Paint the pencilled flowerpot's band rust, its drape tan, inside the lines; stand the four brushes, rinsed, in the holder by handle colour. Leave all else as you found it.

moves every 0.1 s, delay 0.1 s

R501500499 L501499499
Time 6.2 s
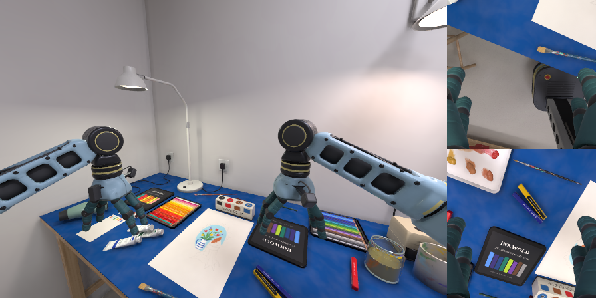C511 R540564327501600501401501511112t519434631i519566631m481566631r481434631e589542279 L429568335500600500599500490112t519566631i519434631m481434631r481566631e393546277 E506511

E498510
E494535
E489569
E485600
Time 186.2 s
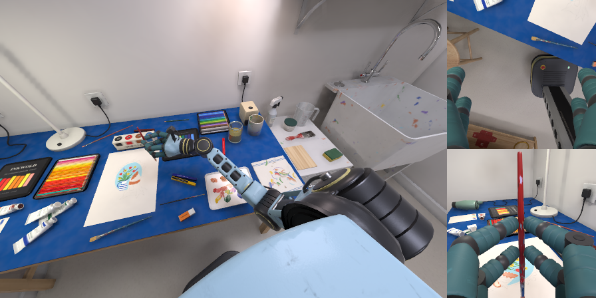C549 R433606347401502512512500599003t519490631i519510631m481510631r481490631e543620288 L376555267501600500582499557112t519566631i519434631m481434631r481566631e386534199 E466549

R539493524500506500500
R540492524500506500500
R540492523500506500500
R540492523501507501500
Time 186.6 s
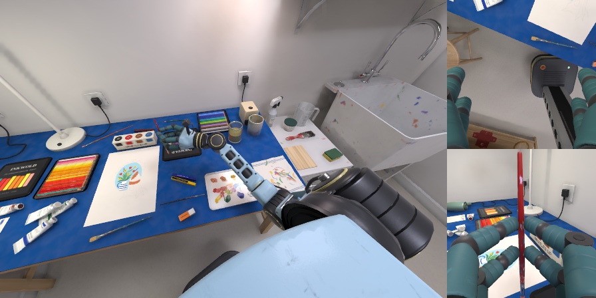C549 R446604355402502519519500598003t519490631i519510631m481510631r481490631e551620288 L376555267501600500582499557112t519566631i519434631m481434631r481566631e386534199 E466549

R539493522501507501500
R538493522500506501500
R537494522500506500500
R537494522500506500500
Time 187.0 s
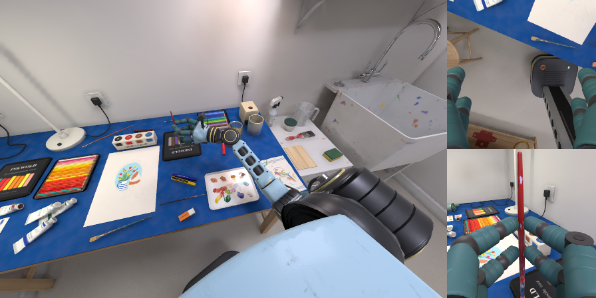C549 R459601363404501526526500597003t519490631i519510631m481510631r481490631e557619288 L376555267501600500582499557112t519566631i519434631m481434631r481566631e386534199 E466549

R537494521500507500500
R536494520500507500500
R535493519500508500500
R533493520500508500500
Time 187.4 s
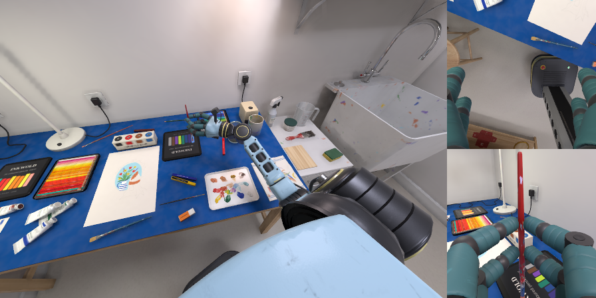C549 R471599370406501533533500594003t519490631i519510631m481510631r481490631e562618288 L376555267501600500582500557112t519566631i519434631m481434631r481566631e386534199 E466549

R533493520500508501500
R533493521500507501500
R533494521500507500500
R534495521500508500500
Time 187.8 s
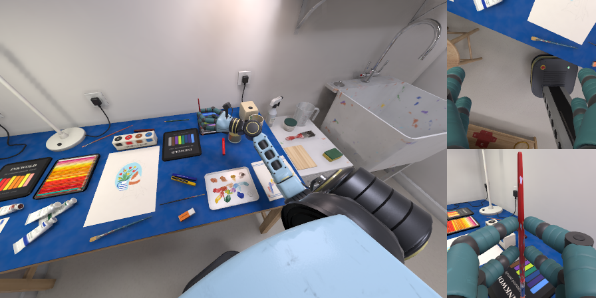C549 R482597377409501541541500591003t519490631i519510631m481510631r481490631e565617289 L376555267501600500582500557112t519566631i519434631m481434631r481566631e385534199 E466549

R534496520500508500500
R535496520501508500500
R535496520501508500500
R535496520500508500500
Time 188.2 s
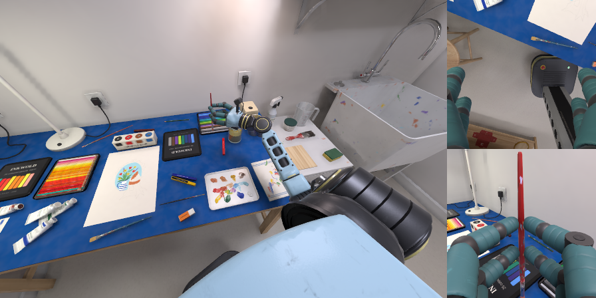C549 R493596385413501549549500587003t519490631i519510631m481510631r481490631e568616289 L376555267501600500582500557112t519566631i519434631m481434631r481566631e385534199 E466549

R535497520500508500500
R535497520500507500500
R535497520500507500500
R533496519500507500500
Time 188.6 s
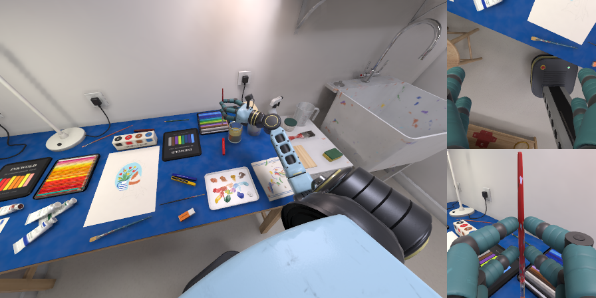C549 R505595392417501556556500583003t519490631i519510631m481510631r481490631e571615290 L376555267501600500582500557112t519566631i519434631m481434631r481566631e385534199 E466549

R531497517500507500500
R526497514500506500500
R522497511500505500500
R516497508500504500500
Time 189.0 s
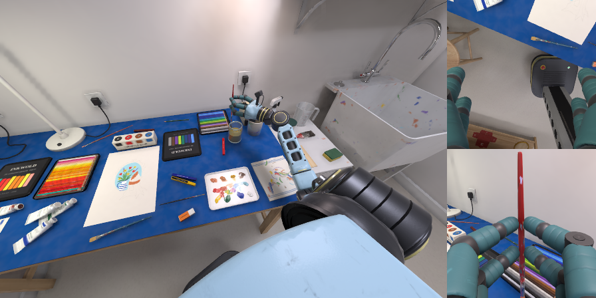C549 R515594398422501562562500578003t519490631i519510631m481510631r481490631e572614291 L376555267500600500582500557112t519566631i519434631m481434631r481566631e385534199 E466549

R511498506
hold
hold
hold
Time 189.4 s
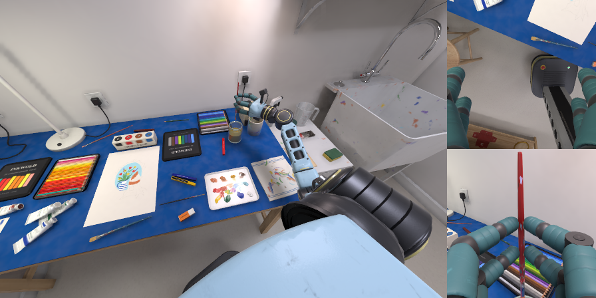C549 R518594400423501564564500577003t519490631i519510631m481510631r481490631e572614292 L376555267500600500582500557112t519566631i519434631m481434631r481566631e385534199 E466549

hold
hold
hold
R499500498
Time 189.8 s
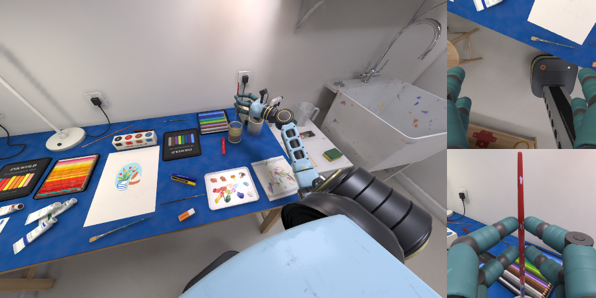C549 R518594400423501564564500577003t519490631i519510631m481510631r481490631e572614292 L376555267500600500582500557112t519566631i519434631m481434631r481566631e385534199 E466549

hold
hold
hold
hold
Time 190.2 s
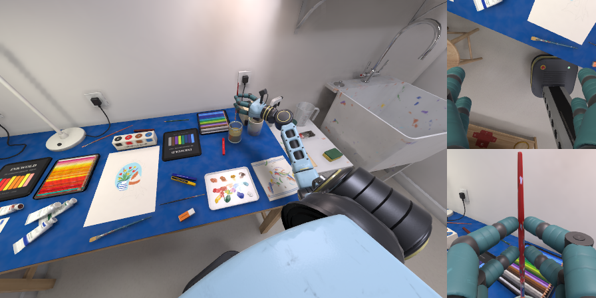C549 R518594400423501564564500577003t519490631i519510631m481510631r481490631e572614291 L376555267500600500582500557112t519566631i519434631m481434631r481566631e385534199 E466549

R501501499
R501504499
R501510499
R501515499
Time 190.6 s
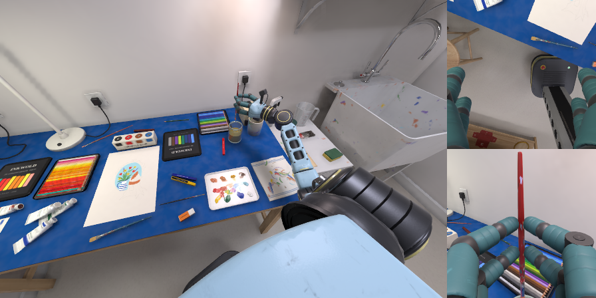C549 R518595400423501564564500577003t519490631i519510631m481510631r481490631e572614291 L376555267500600500582500557112t519566631i519434631m481434631r481566631e385534199 E466549

R501520499
R501524499
R501526499
R501527499
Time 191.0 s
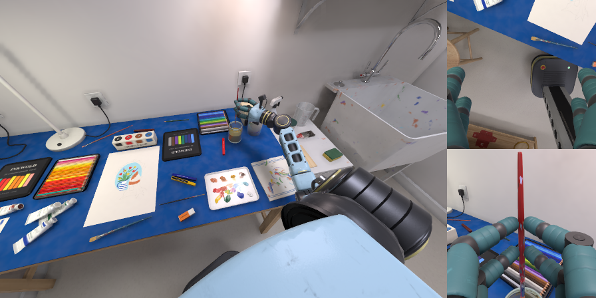C549 R518602400423501564564500577003t519490631i519510631m481510631r481490631e569616289 L376555267500600500582500557112t519566631i519434631m481434631r481566631e385534199 E466549

R500526499
R500526499
R500525499
R501524498
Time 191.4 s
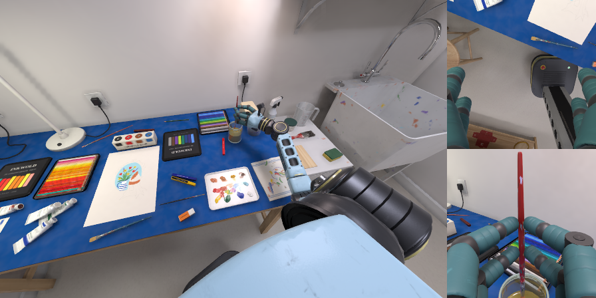C549 R518611400423501564564500577003t519490631i519510631m481510631r481490631e566617288 L376555267500600500582500557112t519566631i519434631m481434631r481566631e385534199 E466549

R501520498
R501515498
R501510499
R502507500
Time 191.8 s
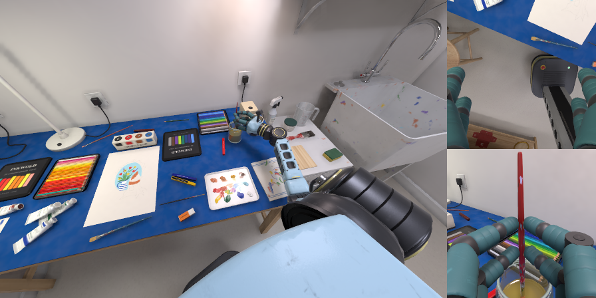C549 R518618400423501564564500577003t519490631i519510631m481510631r481490631e564618287 L376555267500600500582500557112t519566631i519434631m481434631r481566631e385534199 E466549

R500504500
R498501500
R497500496
R499499493
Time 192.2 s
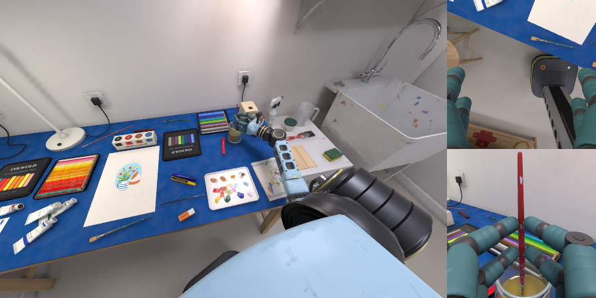C549 R518619400423501564564500577003t519490631i519510631m481510631r481490631e563618288 L376555267500600500582500557112t519566631i519434631m481434631r481566631e385534199 E466549

R503499491
R507499492
R510500496
R510500502
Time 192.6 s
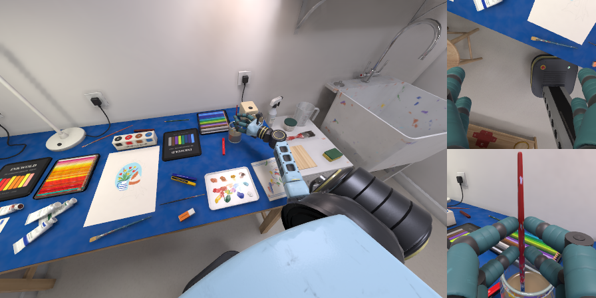C549 R519619397424501564564500576003t519490631i519510631m481510631r481490631e565619285 L376555267500600500582500557112t519566631i519434631m481434631r481566631e385534199 E466549

R508499508
R504499512
R498498512
R493499511
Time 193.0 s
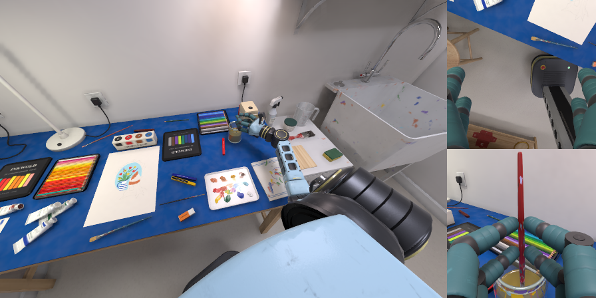C549 R521619400423501564564500577003t519490631i519510631m481510631r481490631e564618289 L376555267500600500582500557112t519566631i519434631m481434631r481566631e385534199 E466549

R489498507
R487498502
R489499495
R492499490
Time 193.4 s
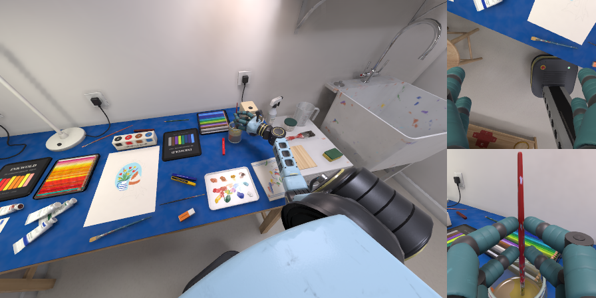C549 R517619403423501564564500577003t519490631i519510631m481510631r481490631e562617290 L376555267500600500582500557112t519566631i519434631m481434631r481566631e385534199 E466549

R497499486
R502499485
R507500487
R511500490
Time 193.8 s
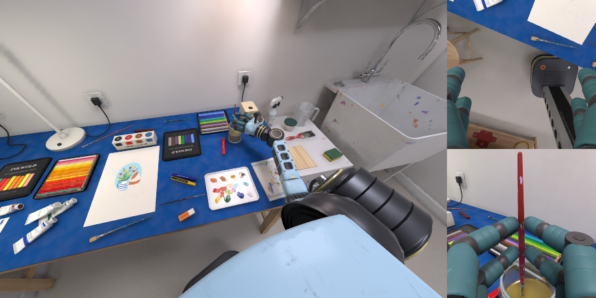C549 R516619398424502564564500576003t519490631i519510631m481510631r481490631e564619286 L376555267500600500582500557112t519566631i519434631m481434631r481566631e385534199 E466549

R513500497
R513498503
R509498509
R505498512
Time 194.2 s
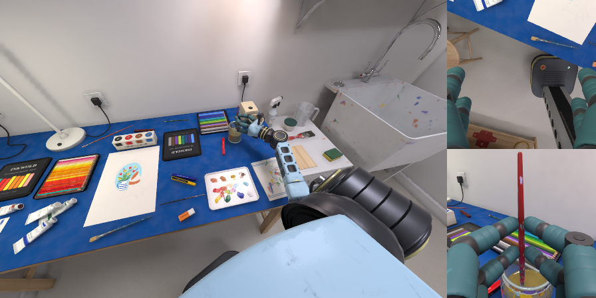C549 R520619398423501564564500577003t519490631i519510631m481510631r481490631e565618286 L376555267500600500582500557112t519566631i519434631m481434631r481566631e385534199 E466549

R499499513
R494500511
R489499506
R488499501
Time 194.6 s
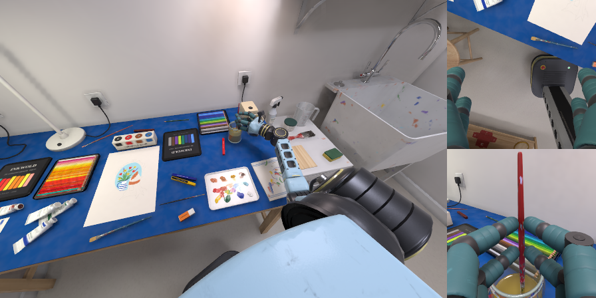C549 R520619402423501564564500577003t519490631i519510631m481510631r481490631e563617290 L376555267500600500582500557112t519566631i519434631m481434631r481566631e385534199 E466549

R489499495
R492500490
R496500486
R501500486
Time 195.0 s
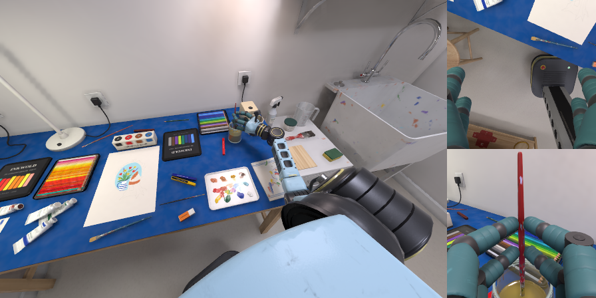C549 R516619400423502564564500577003t519490631i519510631m481510631r481490631e563618288 L376555267500600500582500557112t519566631i519434631m481434631r481566631e385534199 E466549

R507500488
R512499492
R514499498
R513499504
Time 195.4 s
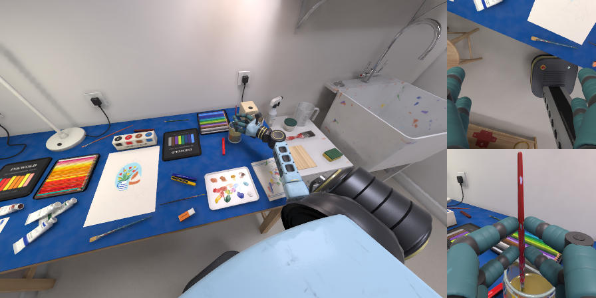C549 R518619397424501564564500576003t519490631i519510631m481510631r481490631e564619285 L376555267500600500582500557112t519566631i519434631m481434631r481566631e385534199 E466549

R509500509
R505500512
R498500510
R493500506
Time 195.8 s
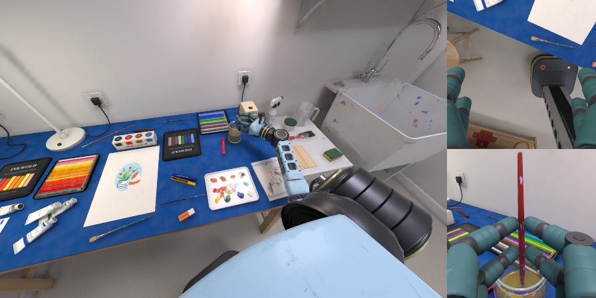C549 R521619400423501564564500577003t519490631i519510631m481510631r481490631e564618289 L376555267500600500582500557112t519566631i519434631m481434631r481566631e385534199 E466549

R492500499
R494500494e501501496
hold
hold
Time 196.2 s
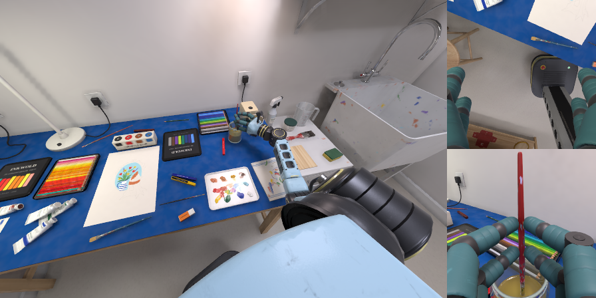C549 R519619400423501564564500577003t519490631i519510631m481510631r481490631e564618288 L376555267500600500582500557112t519566631i519434631m481434631r481566631e385534198 E466549

hold
hold
R501496499
R501493499
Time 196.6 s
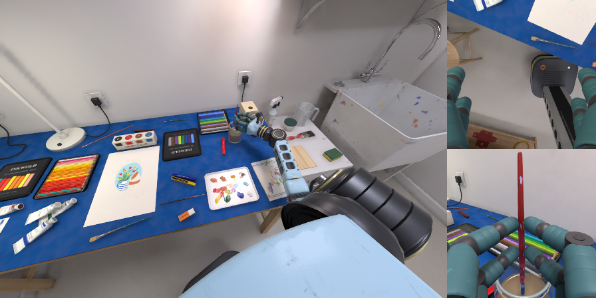C549 R518619400423501564564500577003t519490631i519510631m481510631r481490631e564618288 L376555267500600500582500557112t519566631i519434631m481434631r481566631e385534199 E466549

R500487498
R500483498
R500477498
R501473499
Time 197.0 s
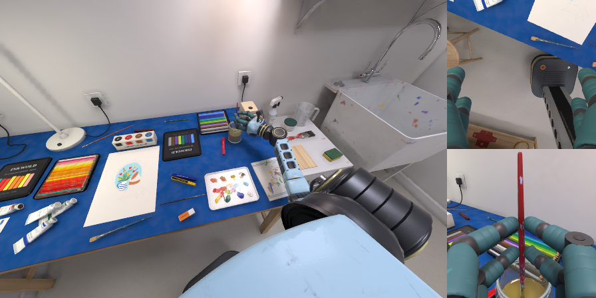C549 R518615400423501564564500577003t519490631i519510631m481510631r481490631e566617288 L376555267500600500582500557112t519566631i519434631m481434631r481566631e385534199 E466549

R501470499
R501470499
R501471499
R500474499
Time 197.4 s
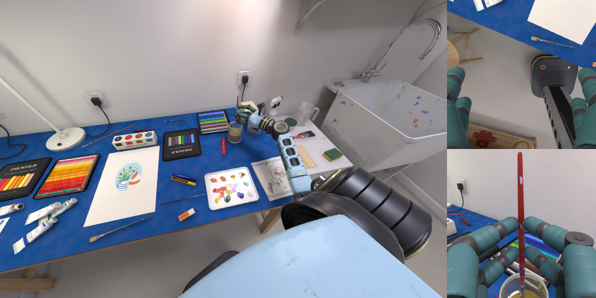C549 R519606400423502564564500577003t519490631i519510631m481510631r481490631e569616289 L376555267500600500582500557112t519566631i519434631m481434631r481566631e385534199 E466549

R500477499
R500481499501500501500
R500486499
R500491499
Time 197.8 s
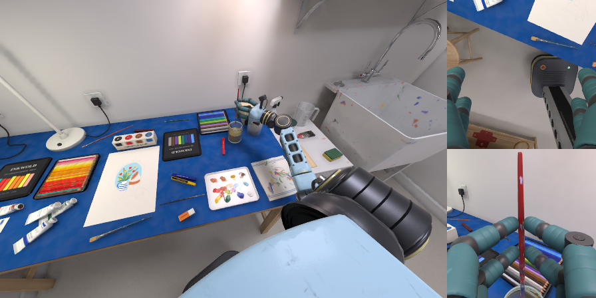C549 R518598400423501564564500577003t519490631i519510631m481510631r481490631e571615290 L376555267500600500582500557112t519566631i519434631m481434631r481566631e385534199 E466549

R500495500
hold
hold
hold
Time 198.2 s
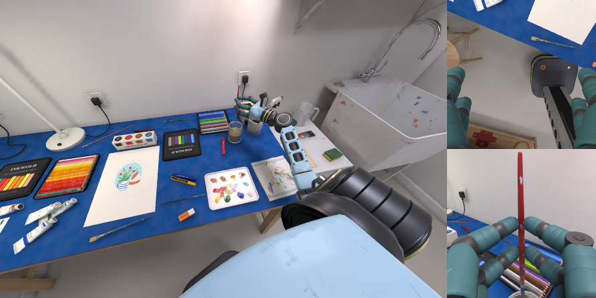C549 R518597400423501564564500577003t519490631i519510631m481510631r481490631e571615290 L376555267500600500582500557112t519566631i519434631m481434631r481566631e385534199 E466549

R503499496
R506499492
R510500486
R514500481
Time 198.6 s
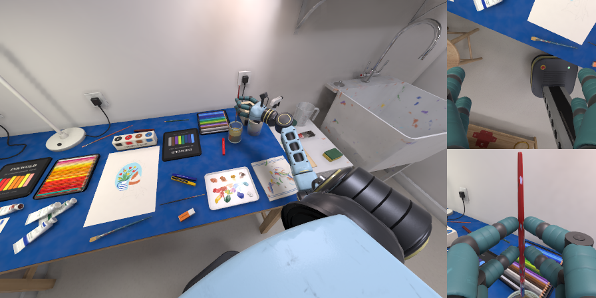C549 R519597398424501564564500576003t519490631i519510631m481510631r481490631e572615288 L376555267500600500582500557112t519566631i519434631m481434631r481566631e385534199 E466549

R518500475
R522499471
R524500469500500500500
R525502469
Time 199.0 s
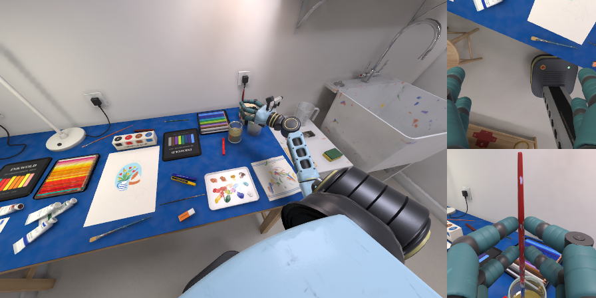C549 R525597390424501565565500576003t519490631i519510631m481510631r481490631e576616280 L376555267501600500582500557112t519566631i519434631m481434631r481566631e385534199 E466549

R525506469
R526510470
R527514470
R527516471e503500470
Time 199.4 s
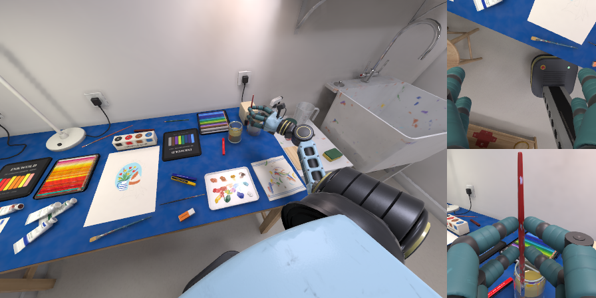C549 R534599380424501565565500576003t519490631i519510631m481510631r481490631e577617269 L376555267501600500582500557112t519566631i519434631m481434631r481566631e385534199 E466549

R526518471
R525520471
R524521472
R523522472
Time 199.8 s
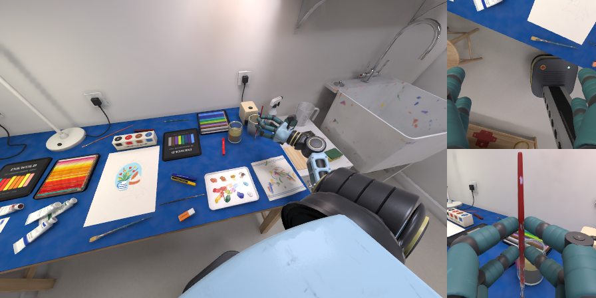C549 R542605371424501565565500576003t519490631i519510631m481510631r481490631e577617259 L376555267500600500582500557112t519566631i519434631m481434631r481566631e385534199 E466549

R520524474
R518524475
R516524476
R515524476
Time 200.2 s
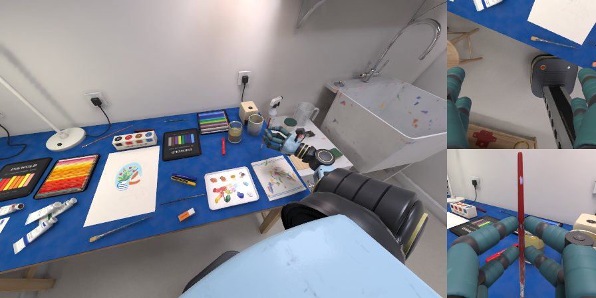C549 R549613362424501565565500576003t519490631i519510631m481510631r481490631e575617251 L376555267500600500582500557112t519566631i519434631m481434631r481566631e385534199 E466549

R513522479
R510519483
R506513489
R504509493
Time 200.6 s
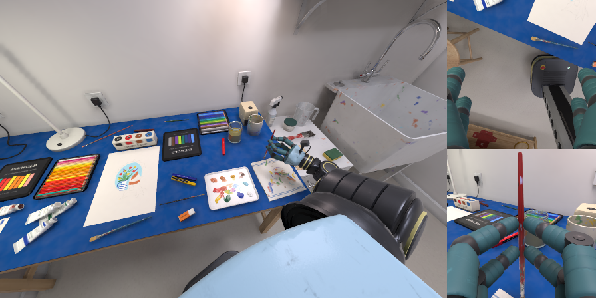C549 R553620356424501565565500576003t519490631i519510631m481510631r481490631e573617247 L376555267500600500582500557112t519566631i519434631m481434631r481566631e385534199 E466549

R502505496
hold
hold
R501499499
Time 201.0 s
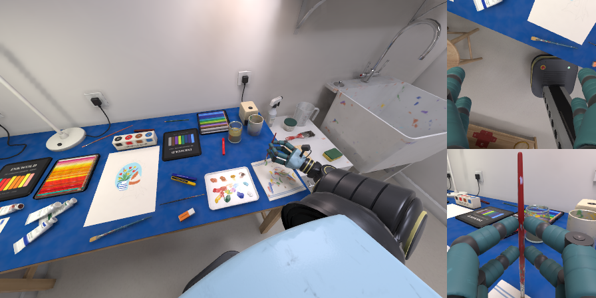C549 R554622355424501565565500576003t519490631i519510631m481510631r481490631e572617247 L376555267500600500582500557112t519566631i519434631m481434631r481566631e385534199 E466549

hold
hold
hold
R500502498
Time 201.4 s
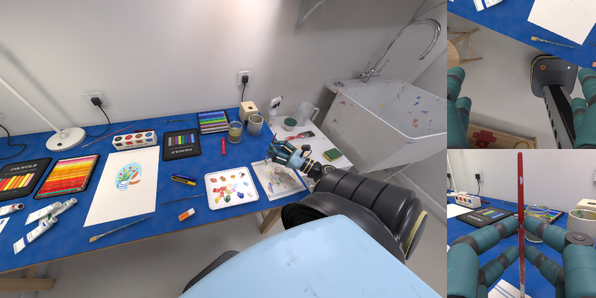C549 R554622355424501565565500576003t519490631i519510631m481510631r481490631e572617246 L376555267500600500582500557112t519566631i519434631m481434631r481566631e385534199 E466549

R500504496
R499506494
R498507493
R498506493
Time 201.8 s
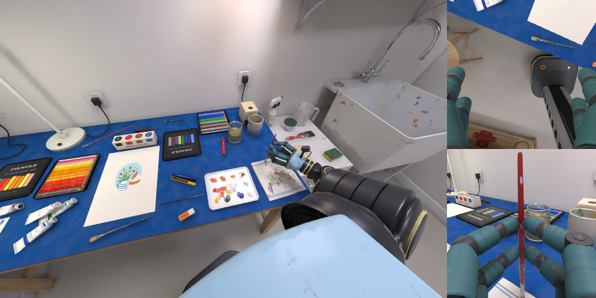C549 R553623353424501565565500576003t519490631i519510631m481510631r481490631e571617245 L376555267500600500582500557112t519566631i519434631m481434631r481566631e385534199 E466549

R498504492
R497502493
R497502493
R497501493
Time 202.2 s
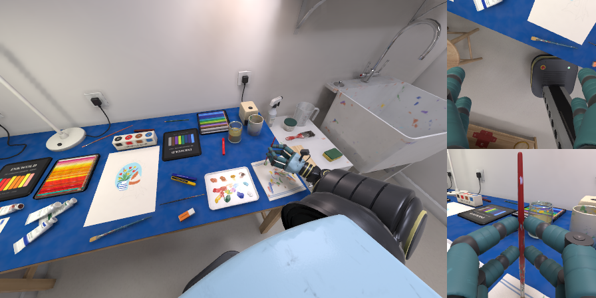C549 R552625351424501565565500576003t519490631i519510631m481510631r481490631e570616243 L376555267500600500582500557112t519566631i519434631m481434631r481566631e385534199 E466549

R497501493
R497500493
R497500493
R497500493
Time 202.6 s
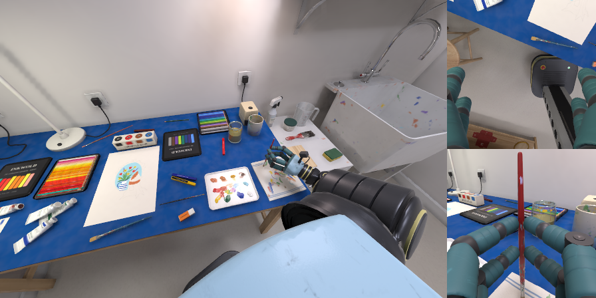C549 R551625349424501565565500576003t519490631i519509631m481510631r481490631e569616241 L376555267500600500582500557112t519566631i519434631m481434631r481566631e385534199 E466549

R497500494
R496500494
R497500494
hold
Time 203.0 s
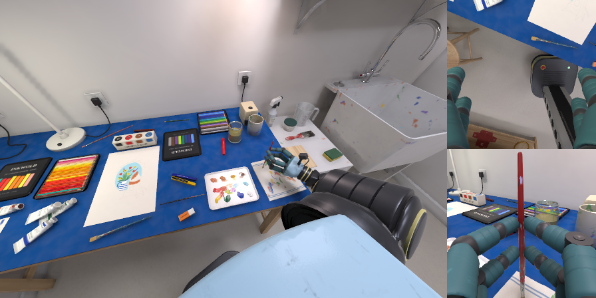C549 R550625347424501565565500576003t519490631i519509631m481510631r481490631e568616240 L376555267500600500582500557112t519566631i519434631m481434631r481566631e385534199 E466549

hold
hold
hold
hold
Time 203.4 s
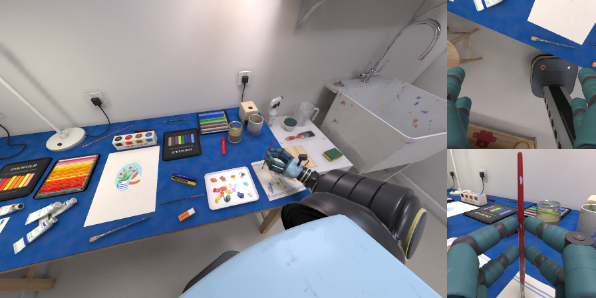C549 R550625347424501565565500576003t519490631i519509631m481510631r481490631e568616239 L376555267500600500582500557112t519566631i519434631m481434631r481566631e385534199 E466549

hold
hold
hold
R499501501
